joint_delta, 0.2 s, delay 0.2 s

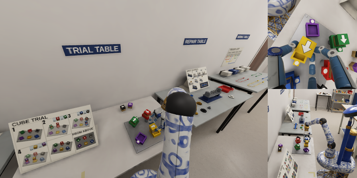R joints 23 26 -12 100 30 81 -58, 434 -108 113, -8 55 -83, 98 18 3, 35, tips 0 -51 147, 11 6 146, -12 6 146. Torso joints 389. Base. Camera 28 130 679, 84 -20 -50, -23 -97 0

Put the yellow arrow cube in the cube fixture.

R545589503418514569476485t500505500i498496498m501498499 B500500500
